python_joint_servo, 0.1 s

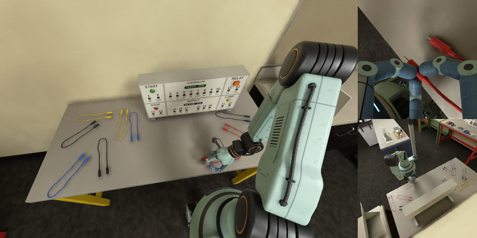R joints 29 47 139 69 37 -16, 238 11 36, -4 64 -77, 6 -77 -64, 8, tips 0 -10 130, 12 5 133, -13 4 133. Torso joints 320. Base. Head -9 54. Camera 40 199 762, 58 -9 -81, -15 -99 0
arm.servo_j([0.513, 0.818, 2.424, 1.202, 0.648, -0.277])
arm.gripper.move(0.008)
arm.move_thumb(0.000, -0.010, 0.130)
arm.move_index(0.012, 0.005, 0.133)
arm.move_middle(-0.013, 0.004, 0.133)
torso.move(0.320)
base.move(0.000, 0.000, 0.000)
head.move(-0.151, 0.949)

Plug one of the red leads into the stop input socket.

arm.servo_j([0.486, 0.773, 2.423, 1.127, 0.649, -0.292])
arm.gripper.move(0.000)
arm.move_thumb(0.000, -0.009, 0.130)
arm.move_index(0.004, 0.002, 0.128)
arm.move_middle(-0.005, 0.003, 0.129)
head.move(-0.148, 0.948)
